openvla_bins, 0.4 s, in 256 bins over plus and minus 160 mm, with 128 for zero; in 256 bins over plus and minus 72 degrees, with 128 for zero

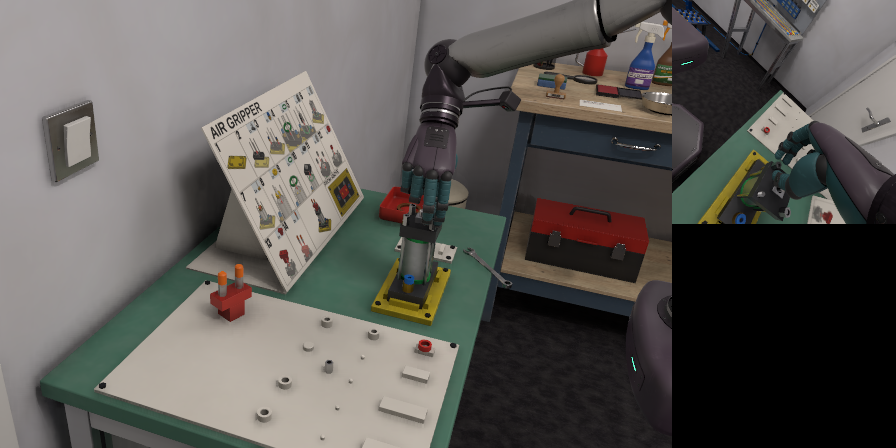R 152 -16 996, -7 89 46, -22 43 -87, 15, tips 15 32 124, 24 62 125, 7 62 125, -10 40 66, -21 39 60. Base. Camera 588, 6 -89 -46

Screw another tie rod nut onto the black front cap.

128 128 127 128 127 127 13 128 132 128 128 123 128 128 124 128 128 128 128 128 128 128 128 128 128
